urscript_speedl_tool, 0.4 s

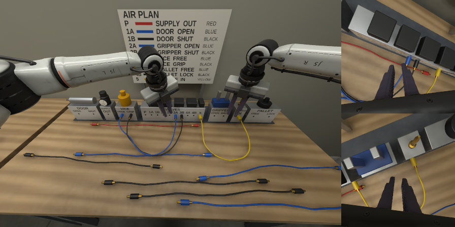R 286 341 399, 8 99 13, 85 0 -52, 19. L -15 342 403, 16 95 27, 84 -27 47, 19. Base. Head 0 41. Camera 454, 0 66 75, 100 0 0

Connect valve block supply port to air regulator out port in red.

speedl(in_tool([-0.062, -0.103, -0.014, -0.07, -0.03, 0.70]), a=5) # right
rq_move(212) # right
speedl(in_tool([0.150, -0.232, -0.042, 0.20, 0.15, -0.67]), a=5) # left
rq_move(212) # left
set_base([0.000, 0.000, 0.000])
set_head([0.00, 0.00])
